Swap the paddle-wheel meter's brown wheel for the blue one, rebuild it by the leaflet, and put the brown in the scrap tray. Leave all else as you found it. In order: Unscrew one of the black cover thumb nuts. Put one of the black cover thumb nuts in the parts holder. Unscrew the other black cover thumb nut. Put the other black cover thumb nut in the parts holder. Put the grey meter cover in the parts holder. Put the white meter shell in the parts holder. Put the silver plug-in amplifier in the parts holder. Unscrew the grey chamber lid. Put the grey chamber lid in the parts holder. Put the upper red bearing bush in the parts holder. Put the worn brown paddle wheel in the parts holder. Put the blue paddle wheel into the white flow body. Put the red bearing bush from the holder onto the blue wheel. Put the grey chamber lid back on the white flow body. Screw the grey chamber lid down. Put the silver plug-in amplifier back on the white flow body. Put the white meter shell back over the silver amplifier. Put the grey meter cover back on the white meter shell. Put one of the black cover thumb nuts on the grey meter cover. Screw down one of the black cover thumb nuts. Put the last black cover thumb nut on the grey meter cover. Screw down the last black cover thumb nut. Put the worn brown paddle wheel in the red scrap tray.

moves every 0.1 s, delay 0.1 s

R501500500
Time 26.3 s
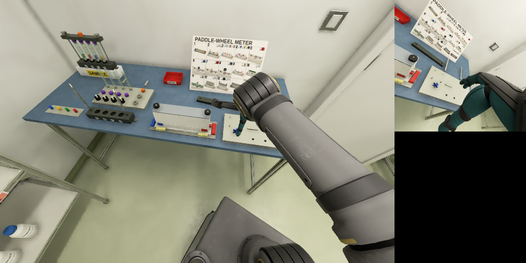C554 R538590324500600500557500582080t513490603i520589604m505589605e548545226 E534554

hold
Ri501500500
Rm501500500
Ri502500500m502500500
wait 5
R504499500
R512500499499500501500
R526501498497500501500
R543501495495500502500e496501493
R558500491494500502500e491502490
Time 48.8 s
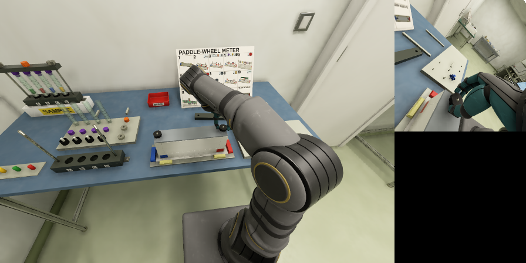C547 R524598346500600500600500501025t513521605i521558605m505559606e531547270 E493547

R500500500500436500500t500507498i499497499m500495499
R500499500500431500500t501515496i499494498m499492498
R501499500500430500500t501521493i498490497m500490496
R501498500501430500500
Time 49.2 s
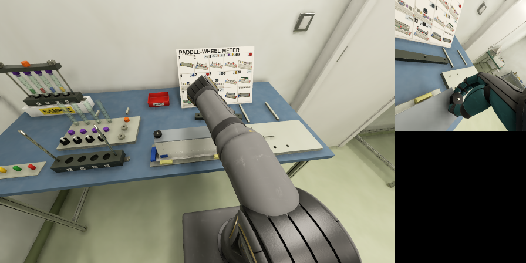C547 R524598346500600499574501568023t514522605i520557605m505559605e524550249 E493547

R502498500501430500500t500519494
R502498501501430501500m500490497
R502499501500430501500
R502499502500430501500
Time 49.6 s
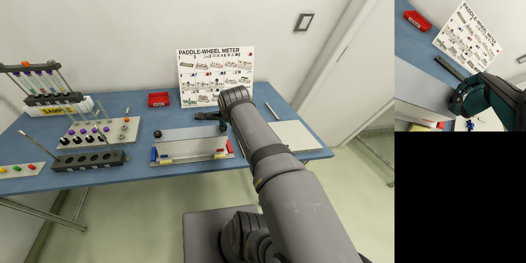C547 R524598346500600499501501600022t514523605i520557605m505558605e536551243 E493547

R501499502501430500500
R501499502501430501500
R501499503501430501500
R501499503500430501500t498519494
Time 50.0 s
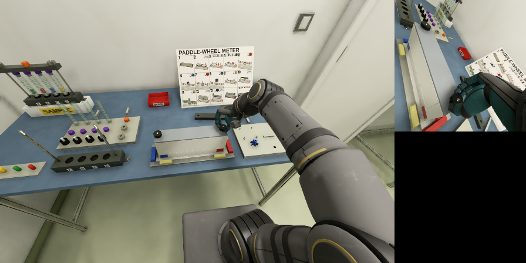C547 R524598346501600499428501569022t514523605i520556605m505558605e544548255 E493547

R500499503500429501500
R500499503500430501500
R499499502500439501500
R499500502500452501500t498516495i499493498m500492497
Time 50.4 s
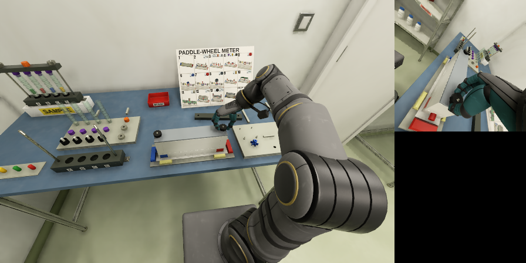C547 R524598346501600500400501494022t514522605i520556605m506558605e534548277 E493547

R499500501500478501500t499507498i500497499m500497499
R499500501500505500500t500500499i500501500m500501500
R499499501500533500500t500499500i500502500m500502500
R499499501500552500500t500499500i499502500m500502500
